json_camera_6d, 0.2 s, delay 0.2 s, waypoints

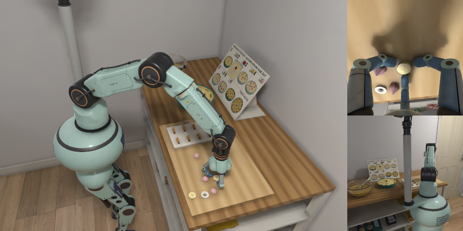R 188 275 1097, 1 77 64, 90 27 -34, 40, tips 0 -28 132, 24 14 132, -24 14 132. Base. Camera 921, 0 -77 -63
{"arm": {"position": [0.188, 0.275, 1.097], "rotation": [0.431, -0.575, 0.695, 0.903, 0.269, -0.336], "gripper": 0.040, "thumb": [0.000, -0.028, 0.132], "index": [0.024, 0.014, 0.132], "middle": [-0.024, 0.014, 0.132]}, "base": [0.000, 0.000, 0.000]}

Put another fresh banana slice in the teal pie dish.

{"arm": {"position": [0.188, 0.276, 1.098], "rotation": [0.439, -0.573, 0.692, 0.899, 0.274, -0.343], "gripper": 0.032, "thumb": [0.000, -0.023, 0.132], "index": [0.021, 0.012, 0.132], "middle": [-0.021, 0.012, 0.132]}, "base": [0.000, 0.000, 0.000]}
